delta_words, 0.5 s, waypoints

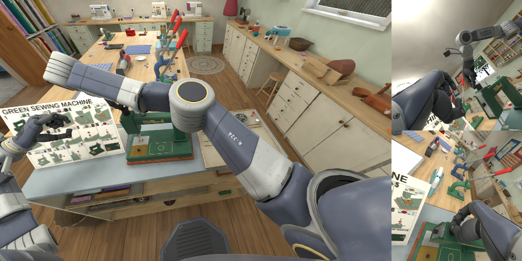R -300 354 417, -1 100 1, 14 -1 99, 0, tips 24 46 119, 23 51 124, 7 60 126, -11 43 56, -22 42 51. L -447 354 321, 68 41 61, -29 91 -29, 12, tips 17 -28 106, 17 -66 108, 6 -43 74, -10 -40 66, -21 -39 59. Base. Head -11 50. Camera 626, 0 77 64, 100 -1 0

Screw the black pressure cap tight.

R right 6 down 1 near 3 tipnear 1 tipright 1 open 5t492485504i501514502m500505499r501498506l501498505 L right 1 up 1 near 1 tipaway 0t500500500i500500500m500499499r500500500l500500499 B500500500
